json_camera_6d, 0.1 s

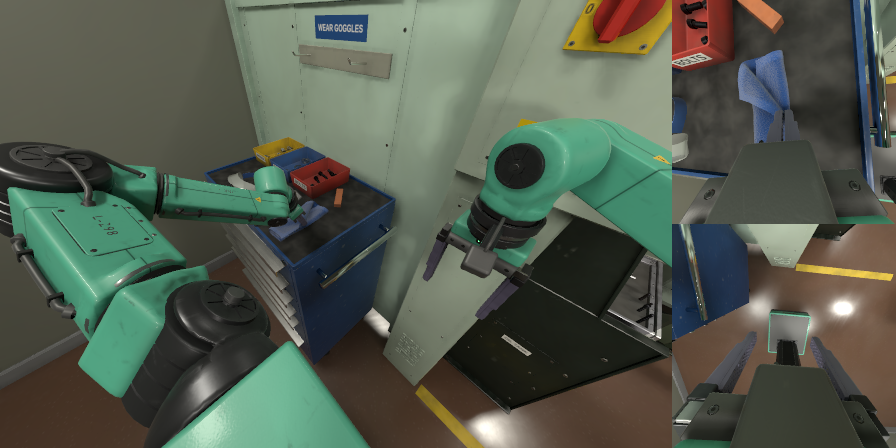R 193 109 364, 0 74 67, 67 50 -55, 80. L -105 -9 701, 16 33 93, 67 66 -34, 2. Camera 501, 0 -74 -68
{"right": {"position": [0.193, 0.109, 0.364], "rotation": [0.738, -0.455, 0.499, 0.675, 0.496, -0.546], "gripper": 0.080}, "left": {"position": [-0.105, -0.009, 0.701], "rotation": [0.723, -0.681, 0.114, 0.672, 0.656, -0.344], "gripper": 0.002}}

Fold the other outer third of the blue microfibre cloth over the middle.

{"right": {"position": [0.193, 0.109, 0.365], "rotation": [0.738, -0.454, 0.499, 0.675, 0.496, -0.546], "gripper": 0.080}, "left": {"position": [-0.105, -0.010, 0.701], "rotation": [0.723, -0.681, 0.115, 0.672, 0.656, -0.343], "gripper": 0.000}}
